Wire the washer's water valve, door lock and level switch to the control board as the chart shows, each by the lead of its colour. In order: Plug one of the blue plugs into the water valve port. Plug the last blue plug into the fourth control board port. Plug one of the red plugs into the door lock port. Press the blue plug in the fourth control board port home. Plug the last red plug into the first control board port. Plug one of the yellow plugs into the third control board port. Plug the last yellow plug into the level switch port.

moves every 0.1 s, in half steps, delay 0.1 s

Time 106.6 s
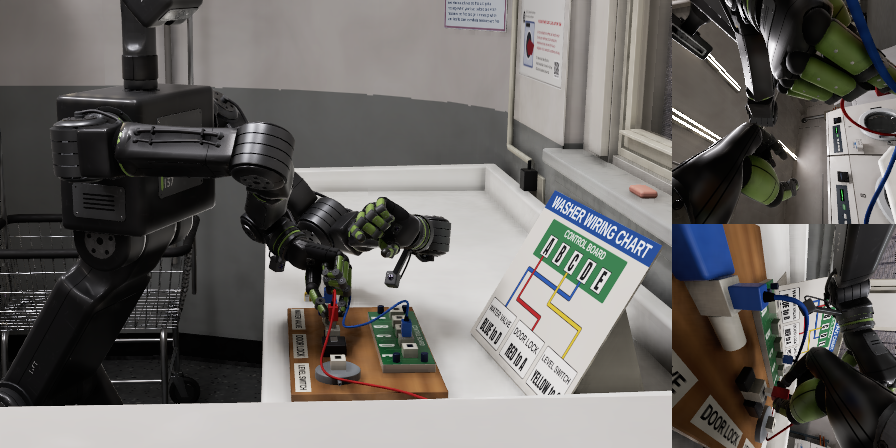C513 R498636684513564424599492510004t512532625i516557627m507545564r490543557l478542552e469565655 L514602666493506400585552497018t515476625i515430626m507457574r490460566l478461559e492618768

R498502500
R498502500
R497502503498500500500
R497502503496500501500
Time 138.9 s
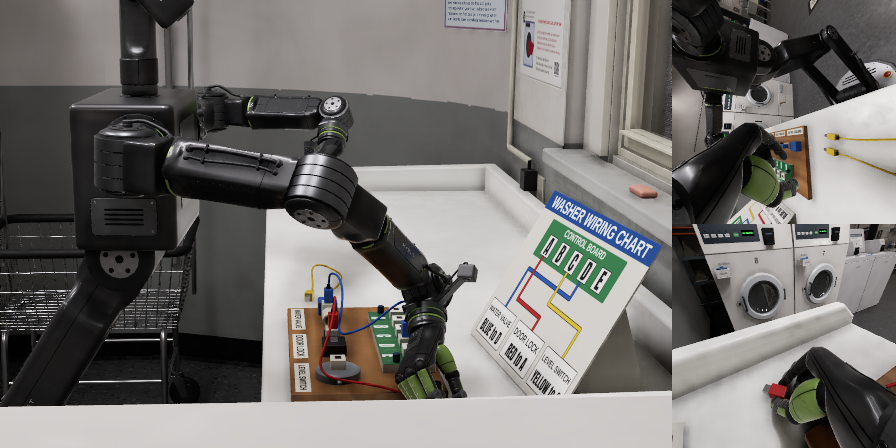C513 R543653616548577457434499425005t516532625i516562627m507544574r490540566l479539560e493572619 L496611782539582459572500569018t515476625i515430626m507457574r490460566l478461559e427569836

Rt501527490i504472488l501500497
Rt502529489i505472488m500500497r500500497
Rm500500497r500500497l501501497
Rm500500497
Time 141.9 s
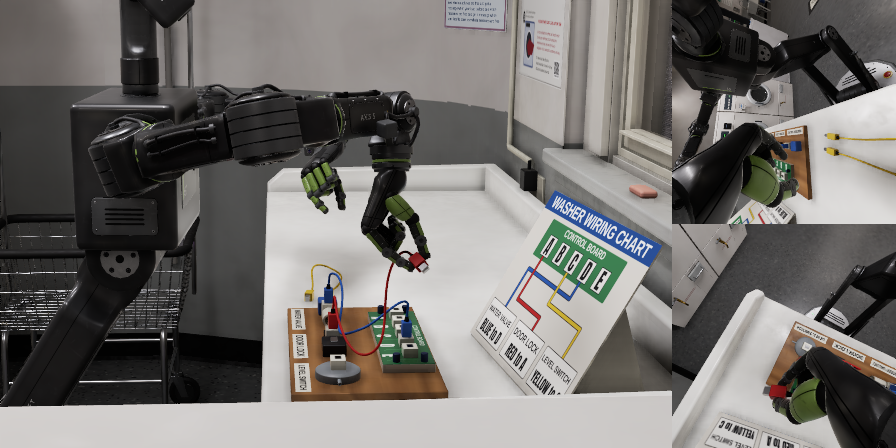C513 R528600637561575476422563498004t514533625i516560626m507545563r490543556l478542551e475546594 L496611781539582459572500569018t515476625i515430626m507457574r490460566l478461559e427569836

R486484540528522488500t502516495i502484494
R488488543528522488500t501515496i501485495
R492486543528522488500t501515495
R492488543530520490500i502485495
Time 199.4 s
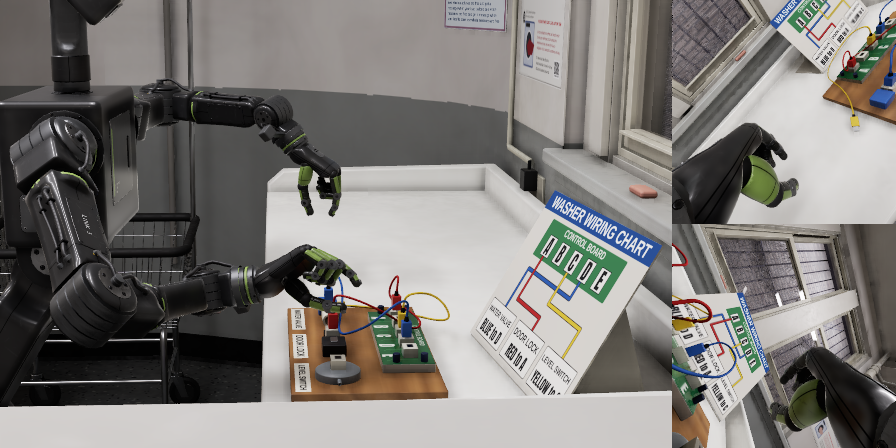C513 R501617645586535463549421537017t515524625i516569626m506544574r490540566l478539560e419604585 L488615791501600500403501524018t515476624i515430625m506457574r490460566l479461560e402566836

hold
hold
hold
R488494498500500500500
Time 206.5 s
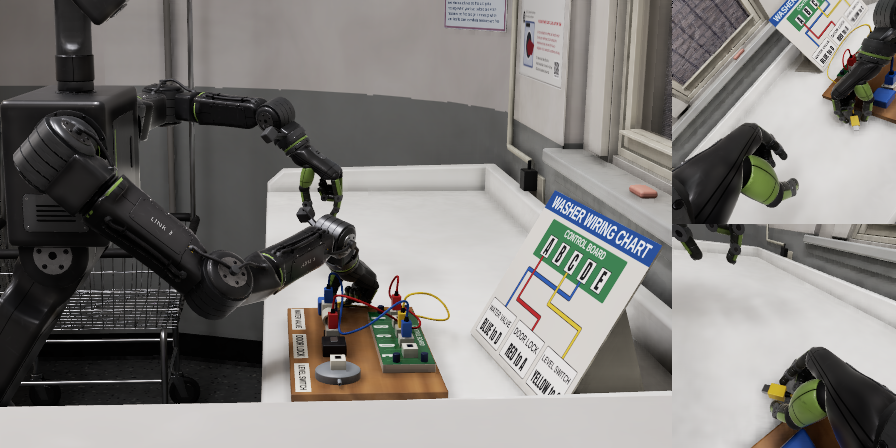C513 R501652747471590533575500566012t515528625i516565626m506544574r490540566l478539560e452616653 L491616791500600500403500525018t515476624i515430625m506457574r490460566l479461560e402566836

Rt500504500i500494500
Rt499505500i500494500
Rt500506498i501493498
Rt502515495i503484494m500500497r500500498l501501498
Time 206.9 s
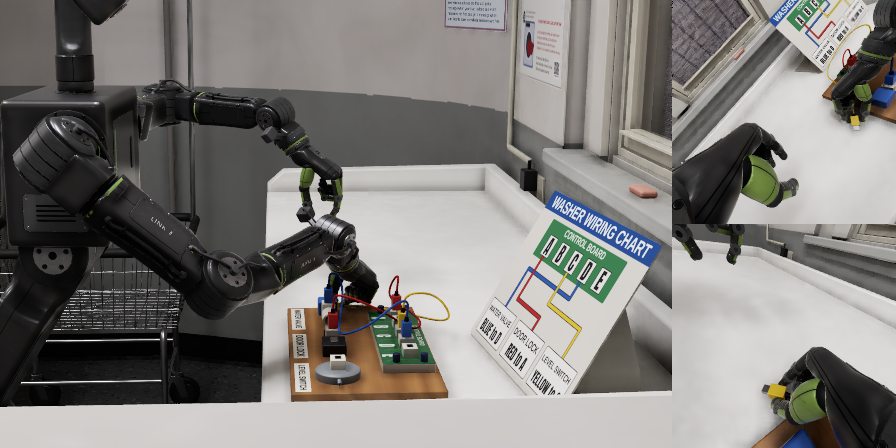C513 R501652747471590533575500566006t515531625i515561626m506544574r490540566l478539560e452616653 L491616791500600500403500525018t515476624i515430625m506457574r490460566l479461560e402566836

Rt503524490i505476489r500500497
Rt503526490i504476489m500500497r500500497l501500497
Rt503527490i505475489m500500497r500500497l500500498
Rm500500497r500500497l500500498
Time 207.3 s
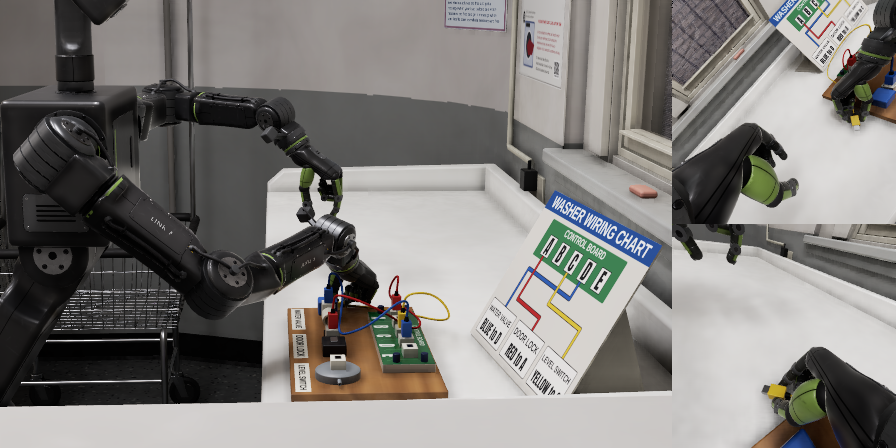C513 R501652747471590533575500566004t515532624i516559625m506544572r490540563l479540557e452616653 L491616791500600500403500525018t515476624i515430625m506457574r490460566l479461560e402566836

Rm500500497r500500497l500500498
Rm500500497r500500497l500501498
hold
Rm500500497r500501497l500501498
hold
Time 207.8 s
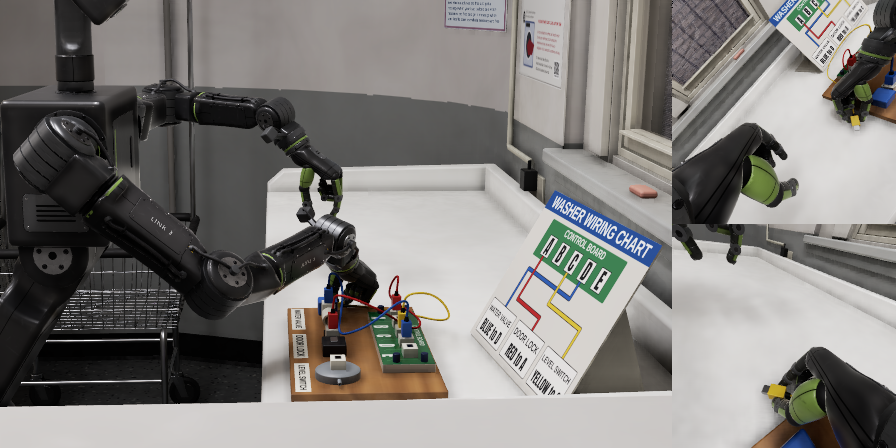C513 R501652747471590533575500566004t515532624i516559626m506545566r490541558l479541554e452616653 L491616791500600500403500525018t515476624i515430625m506457574r490460566l479461560e402566836

Rm500500497l500501498
hold
Rm500500498r499501499l500501498
hold
R498488498
R499474496e511488495
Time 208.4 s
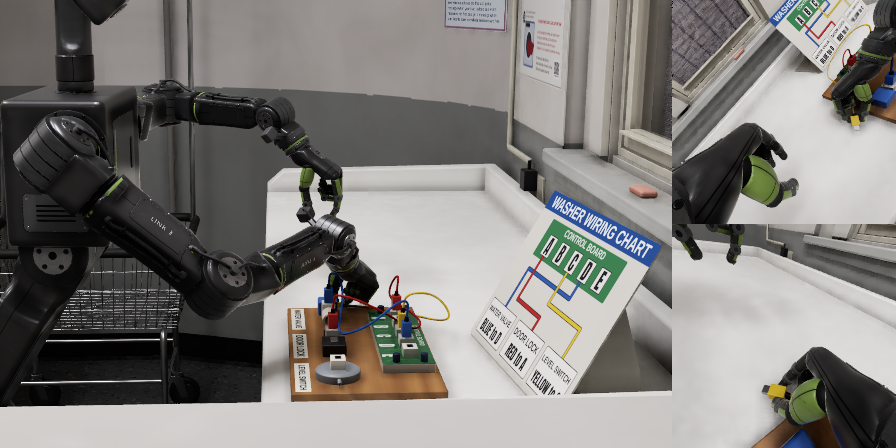C513 R501652747471590533575500566004t515532624i516559626m506545563r490542556l478542551e452616653 L491616791500600500403500525018t515476624i515430625m506457574r490460566l479461560e402566836

R499452496
R499432496
R501418496
R501418492
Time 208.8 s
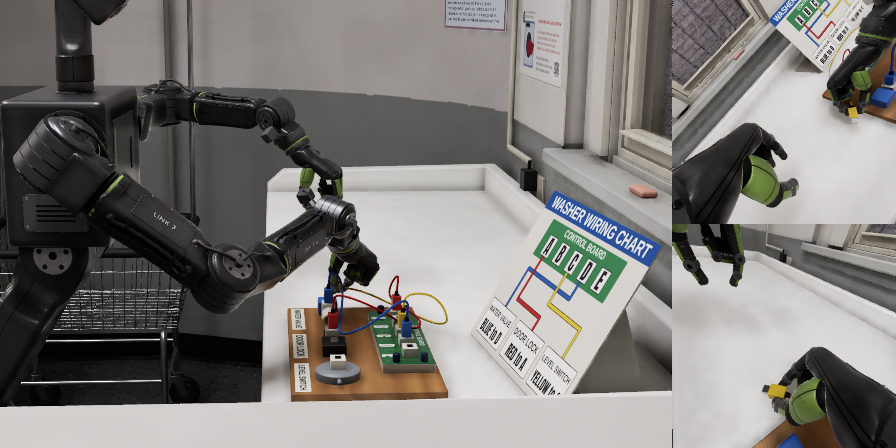C513 R501641746471590533575500566004t515532624i516559626m506545563r490542556l478542551e454613651 L491616791500600500403500525018t515476624i515430625m506457574r490460566l479461560e402566836

R500422486
R501424478
R502422474500498498500
R500418474501496494500
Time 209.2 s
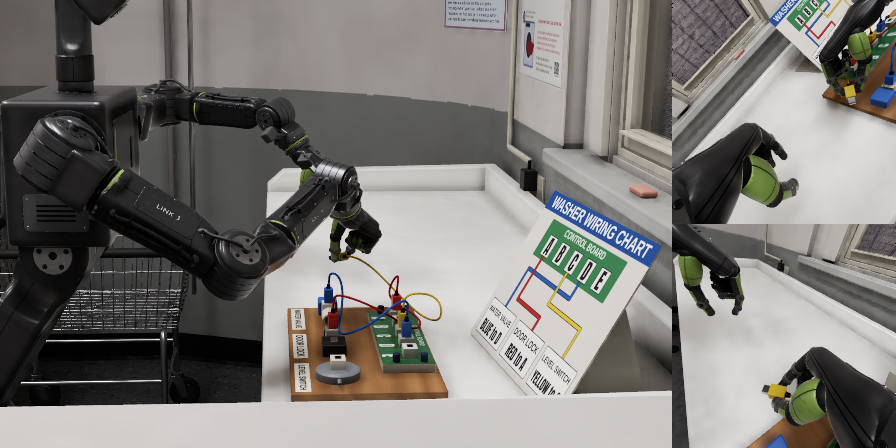C513 R502625743471590533575500566004t515532624i516559626m506545563r490542556l478542551e459607649 L491616791500600500403500525018t515476624i515430625m506457574r490460566l479461560e402566836

R498418473501494490500
R496420469502494486500
R497424463502492484500e514468470
R498426457501490482500
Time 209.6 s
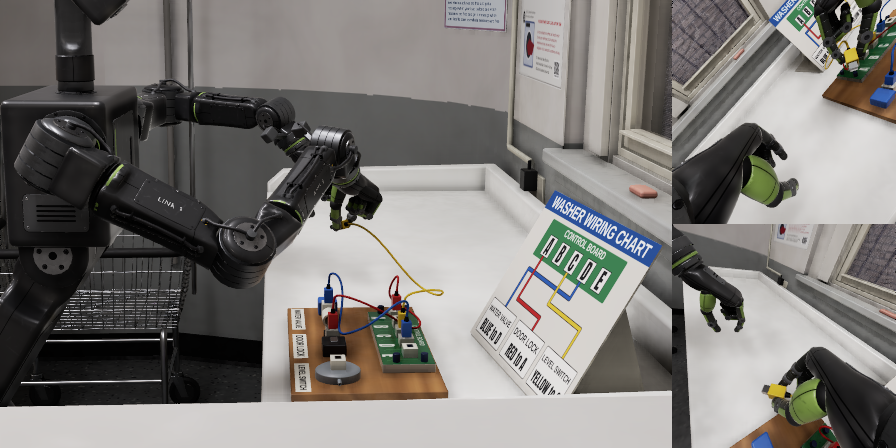C513 R502608737478592533572493569004t515532624i516559626m506545563r490542556l478542551e462601645 L491616791500600500403500525018t515476624i515430625m506457574r490460566l479461560e402566836

R499430453501490480500
R497434453501490478500
R495436449499488478500
R496440443498488475500
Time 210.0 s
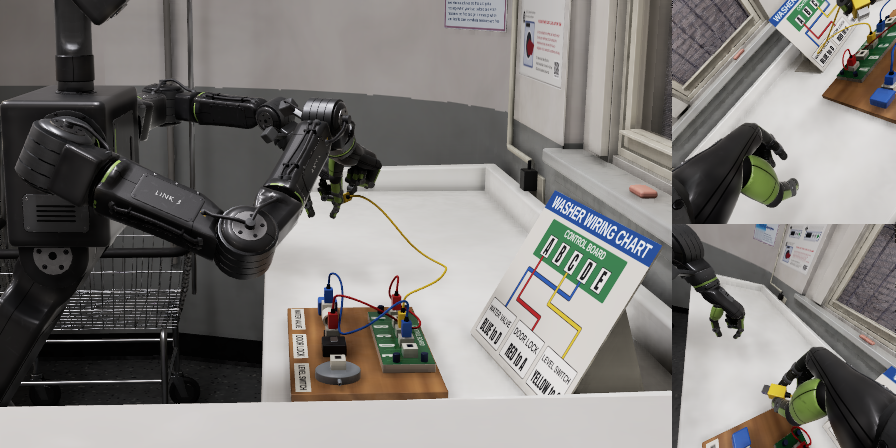C513 R502594727490594532565482574004t515532624i516559626m506545563r490542556l478542551e464595637 L491616791500600500403500525018t515476624i515430625m506457574r490460566l479461560e402566836

R497444439498486473500
R495448435496486471500
R494454430496486471500
R494460428494484469500
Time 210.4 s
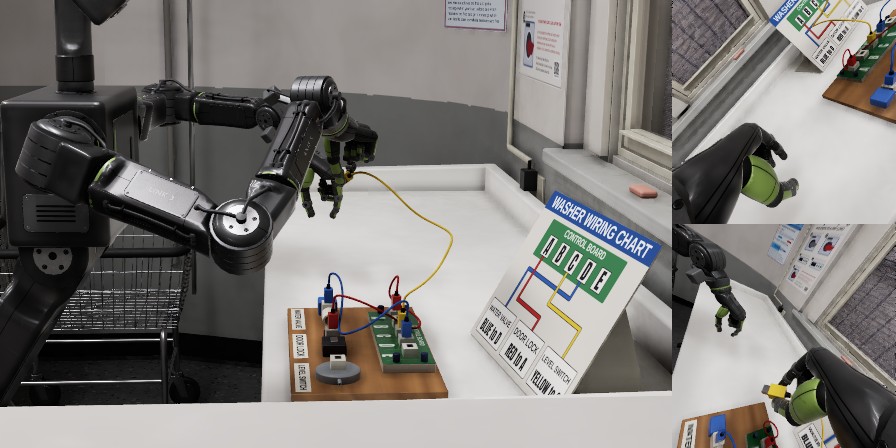C513 R503582714507595530552471580004t515532624i516559626m506545563r490542556l478542551e464590627 L491616791500600500403500525018t515476624i515430625m506457574r490460566l479461560e402566836

R494470428492484469500
R490478428490484468500
R491486426490484468500
R491492424490484468500
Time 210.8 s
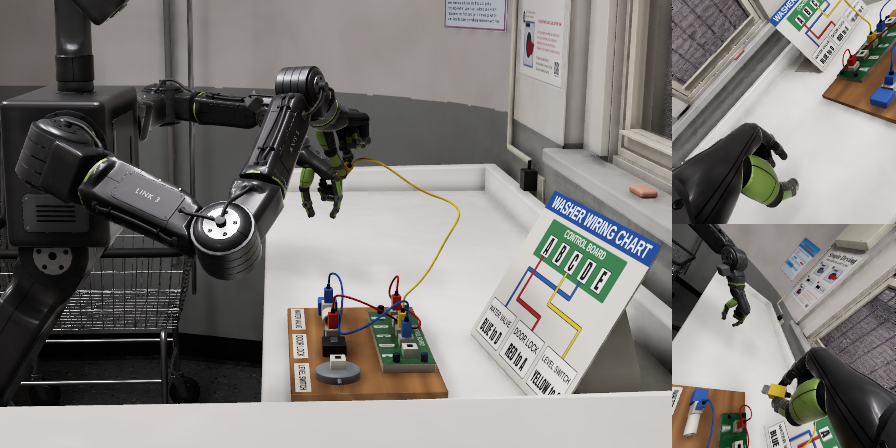C513 R502577699526593526535466587004t515532624i516559626m506545563r490542556l478542551e459589615 L491616791500600500403500525018t515476624i515430625m506457574r490460566l479461560e402566836

R491498424488484470500
R487506423486486470500
R489508440489490476500
R492504469494494489500
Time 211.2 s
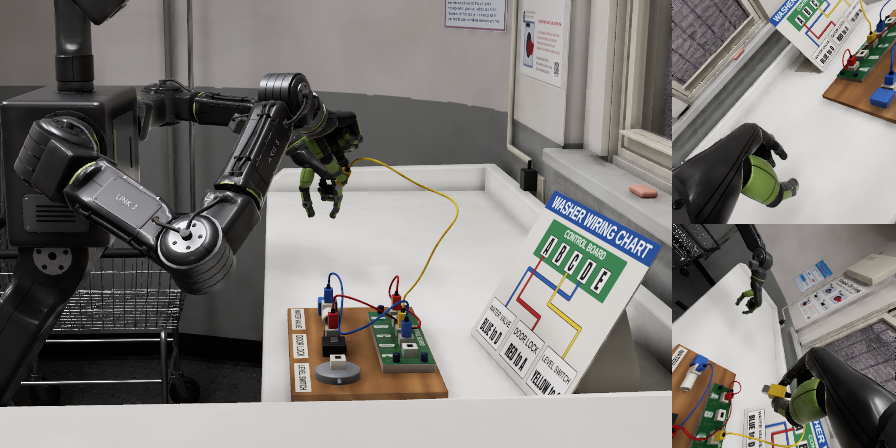C513 R501577683545587522517467593004t515532624i516559626m506545563r490542556l478542551e451591602 L491616791500600500403500525018t515476624i515430625m506457574r490460566l479461560e402566836

hold
hold
hold
hold
